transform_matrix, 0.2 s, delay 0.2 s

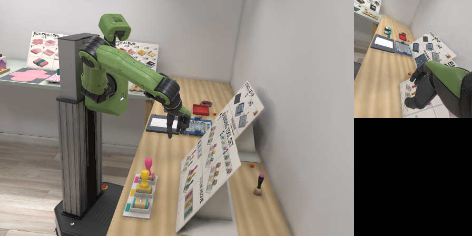R 488 -325 183, -4 3 -100, 36 93 1, 44, tips 15 17 124, 24 76 125, 6 76 125, -10 40 66. Base. Camera 722 -1330 675, -21 90 -39, 96 26 10
matrix: -0.932 0.359 -0.037 0.488 0.359 0.933 0.028 -0.325 0.044 0.013 -0.999 0.183; gripper: 0.044; thumb: 0.015 0.017 0.124; index: 0.024 0.076 0.125; middle: 0.006 0.076 0.125; ring: -0.010 0.040 0.066
base: 0.000 0.000 0.000

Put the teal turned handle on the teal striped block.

matrix: -0.932 0.360 -0.036 0.488 0.360 0.933 0.025 -0.325 0.043 0.011 -0.999 0.183; thumb: 0.014 0.017 0.124; index: 0.024 0.077 0.125
base: -0.033 -0.003 0.192
